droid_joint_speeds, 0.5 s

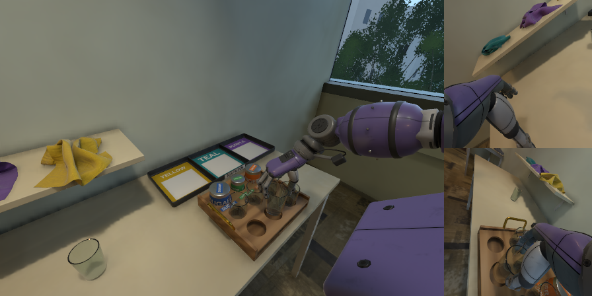R joints 70 104 -64 98 137 -53 -75, 365 -463 928, 0 0 -100, 63 78 0, 55, tips 15 11 124, 24 81 125, 6 81 125, -10 43 56. L joints 15 55 46 120 67 -94 3, 384 454 1003, 0 0 -100, -100 1 0, 96, tips 15 12 123, 21 -106 124, 4 -106 125, -13 -107 122. Torso joints 414. Base. Head -41 29. Camera 160 -60 1321, 65 -58 -49, -66 -75 0

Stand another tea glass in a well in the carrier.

[-0.01, -0.02, -0.03, -0.01, 0.01, 0.02, -0.02, 0.58, 0.000, 0.000, 0.000, 0.000, 0.000, 0.000, 0.000, 0.000, 0.000, 0.000, 0.000, 0.000, 0.00, 0.00, 0.00, 0.00, 0.00, 0.00, 0.00, 0.00, 0.000, 0.000, 0.000, 0.000, 0.000, 0.000, 0.000, 0.000, 0.000, 0.000, 0.000, 0.000, 0.000, 0.000, 0.000, 0.000, 0.00, 0.00]
